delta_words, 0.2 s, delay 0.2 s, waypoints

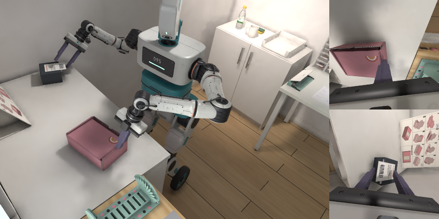R -517 876 1319, -53 68 -50, -65 -71 -27, 68. L -107 882 728, -33 94 -9, 80 22 -56, 0. Base. Camera 973, 7 67 74, 100 -10 0

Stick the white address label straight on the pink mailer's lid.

R right 0 tipaway 1 close 38 L right 2 down 8 tipnear 1 tipright 1 B500500500
